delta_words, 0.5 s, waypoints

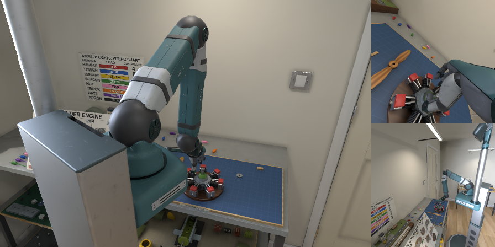R 45 694 924, 4 100 5, 42 -6 90, 26, tips 16 18 106, 16 76 107, 6 43 73. Base. Camera 794, 0 47 89, 100 1 0

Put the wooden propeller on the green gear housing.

R left 76 down 36 away 68 tipnear 1 ccw 45 tipright 30 open 1t500500500i500500500m500500500 B500500500
